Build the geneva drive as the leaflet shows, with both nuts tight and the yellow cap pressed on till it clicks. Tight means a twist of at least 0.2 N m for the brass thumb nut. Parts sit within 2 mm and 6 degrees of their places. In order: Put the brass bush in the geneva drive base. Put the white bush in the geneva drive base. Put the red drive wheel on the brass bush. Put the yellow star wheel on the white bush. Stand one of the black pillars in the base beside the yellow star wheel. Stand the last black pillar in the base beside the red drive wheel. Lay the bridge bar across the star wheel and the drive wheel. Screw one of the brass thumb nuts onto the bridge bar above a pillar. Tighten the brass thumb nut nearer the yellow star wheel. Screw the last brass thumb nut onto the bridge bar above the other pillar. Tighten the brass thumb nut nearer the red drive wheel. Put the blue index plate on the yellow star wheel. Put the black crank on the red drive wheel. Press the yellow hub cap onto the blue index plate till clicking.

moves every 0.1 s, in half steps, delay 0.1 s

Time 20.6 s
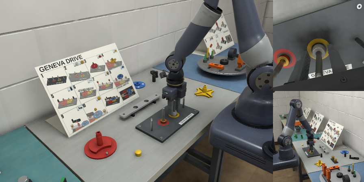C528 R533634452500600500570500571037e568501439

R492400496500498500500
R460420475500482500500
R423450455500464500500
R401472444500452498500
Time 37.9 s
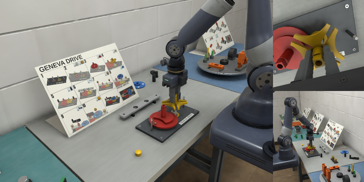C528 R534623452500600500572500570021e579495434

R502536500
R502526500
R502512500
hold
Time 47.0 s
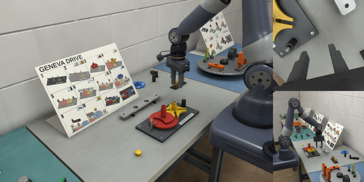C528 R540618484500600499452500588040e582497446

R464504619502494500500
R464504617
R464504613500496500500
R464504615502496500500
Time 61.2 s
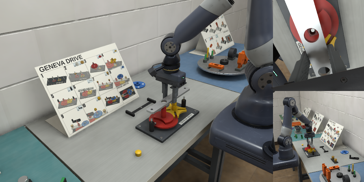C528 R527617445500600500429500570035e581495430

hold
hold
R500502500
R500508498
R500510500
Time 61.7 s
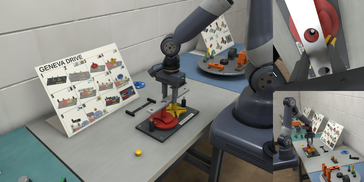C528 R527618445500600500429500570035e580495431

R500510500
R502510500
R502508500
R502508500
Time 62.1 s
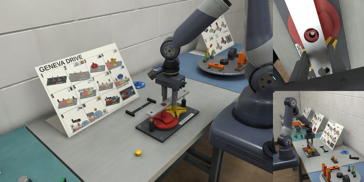C528 R527620445500600500429500570035e578496431

R502510500
R502510500
R502510502
R502510502
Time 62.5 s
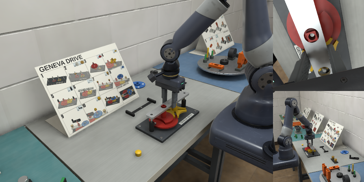C528 R527623445500600500429500570035e576496432

R502498500
hold
hold
hold
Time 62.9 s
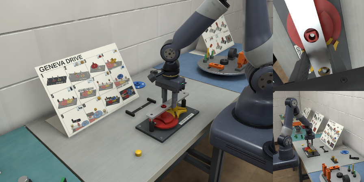C528 R527623445500600500429500570035e576496432

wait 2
R502498502
R502500502
R502504500
R502504500
R502504500
R502504500
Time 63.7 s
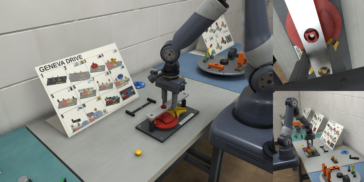C528 R527624445500600500429500570035e575497432

R500504500
R500502502
R502502502
R502504500
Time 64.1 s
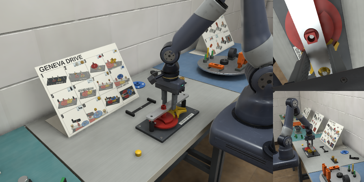C528 R527625445500600500429500570035e574497432

R502504500
R502504500
R502504500
R502504500
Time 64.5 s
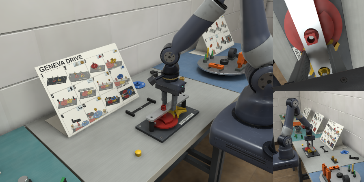C528 R527626445500600500429500570035e573497432

R502504500
R502504500
R500502500
R500502500
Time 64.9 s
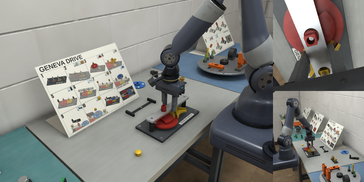C528 R527627445500600500429500571035e572498433

R502504502
R502504502
R502504500
R502504500
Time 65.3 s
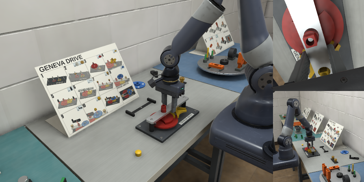C528 R527628445500600500429500570035e571498433

R502504500
R502504500
R500504500
hold
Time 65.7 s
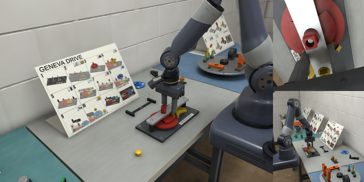C528 R527630445500600500429500570035e570499433

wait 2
R500504502
R502504500
hold
R500502498
hold
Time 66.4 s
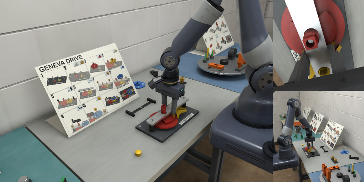C528 R527630445500600500429500570035e570499433

R500504500
R498504502
hold
R500502502
R502502504
R504502504
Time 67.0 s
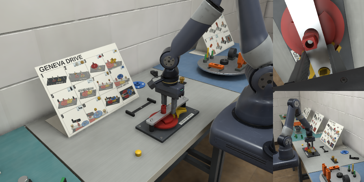C528 R527630445500600500429500571035e570499433

R504504502
R506504500
R508504500
R508502498
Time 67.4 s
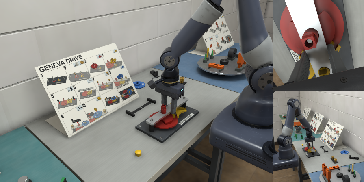C528 R527630445500600500429500570035e570499433

R506504496
R506504496
R508504494
R506504494
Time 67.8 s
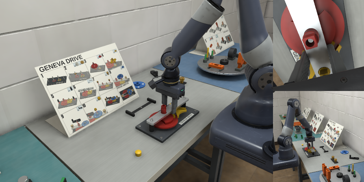C528 R527630445499600501429499570035e570499433

R504504492
hold
R504504492
R502504494
R502504498
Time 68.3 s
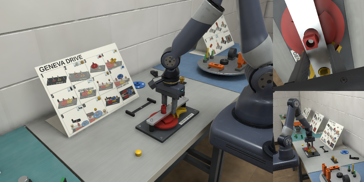C528 R527630445499600501429499570035e570499433

R502504502
R502504504
R502504506
hold
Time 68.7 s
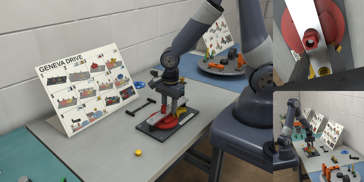C528 R527630445500600500429500570035e570499433

hold
R502502502
hold
R500504502
R500504504
R500504506
R498502508
R498502510
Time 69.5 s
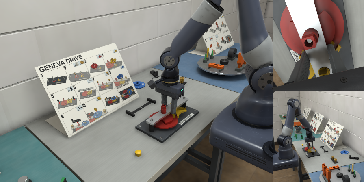C528 R527630445500600500429500570035e570499434

R500504512
R500504510
R502504504
R502504502500500500500
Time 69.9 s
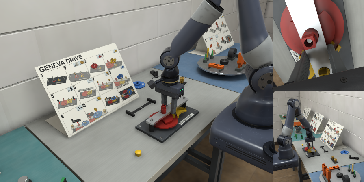C528 R527630445500600499429500570035e569499434

hold
R502502500
R502498500
R502496498
R500498498
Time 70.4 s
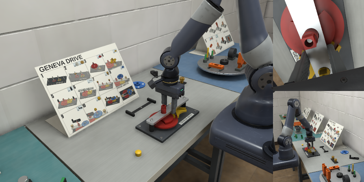C528 R527630445500600499429500570035e570499434

R500502498
R502504500
R502504500
hold
R504504502
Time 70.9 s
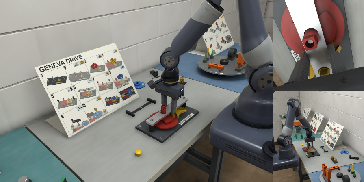C528 R527630445500600500429500570035e570499434

R506504502
hold
R506504502
R508504502
R510504502
R510504500
R512504498
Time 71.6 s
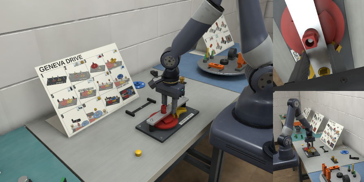C528 R527630445500600500429500570035e570499434

R514504498
R518504498498500498500
R516504496
R502498500500500500500
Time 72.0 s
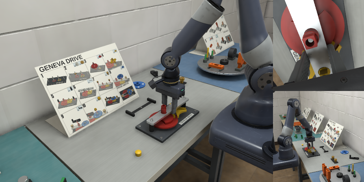C528 R527630445499600500429499570035e570499433

hold
hold
hold
hold
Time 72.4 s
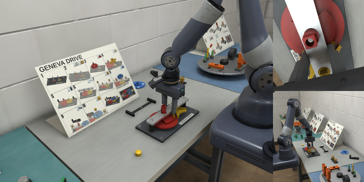C528 R527630445499600500429499570035e570499433

R504498500500500500513
hold
hold
hold
hold
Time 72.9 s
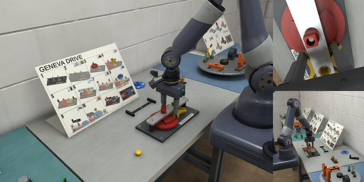C528 R528629445499600500429499570048e570499433

hold
R502474502
R502446506
R511428528
R523430556
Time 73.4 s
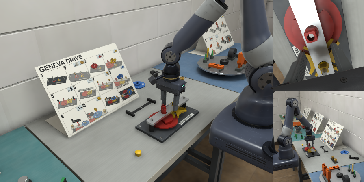C528 R528624445499600500429499570048e576496432

R534450587
R540474609
R542490617
R546498621
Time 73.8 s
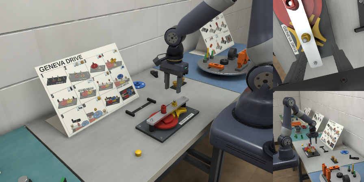C528 R534613462498600499429499570048e586494434

R546500619502500498500
R544500619
R544502621
R546504621
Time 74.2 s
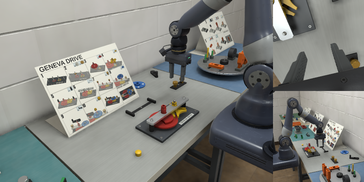C528 R544612492499600500429499570048e586497448

R546504619
R546508619
R542522613502500498500
R538536605
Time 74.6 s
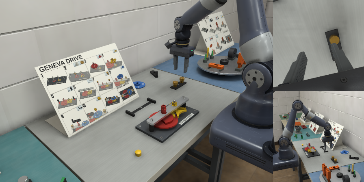C528 R552613515499600500429499570048e586501458

R530550579
R521558552
R509554526
R504544510
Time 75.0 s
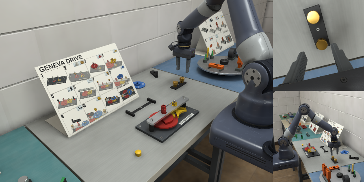C528 R558623533500600500429500570048e584509474

R502522500
R500508498500500500500
R500500498
hold
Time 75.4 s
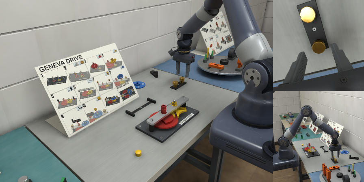C528 R558629534500600500429500570048e583512477

hold
hold
R500498498
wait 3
R500516498
R500532500
R500534500
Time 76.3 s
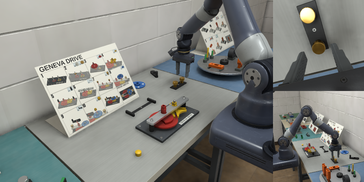C528 R558630534500600500429500570048e583513478

R502526500
R502514498
hold
hold
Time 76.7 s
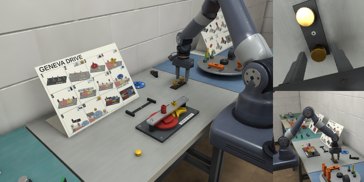C528 R558636534500600500429500570048e582516481

R500498500500500500460
R500498500500500500460
R502498498500500500460
R502498498500500500463
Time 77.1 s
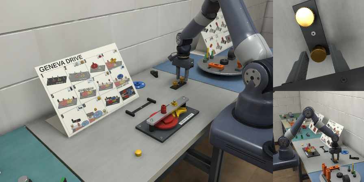C528 R558636534500600500429500570032e582516481

hold
hold
hold
hold
R500470496
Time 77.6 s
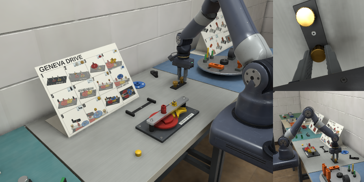C528 R558636534500600500429500570026e582516481

R498444488500496500500
R493436454500474500500
R486442418500450500500
R482454398500438500500
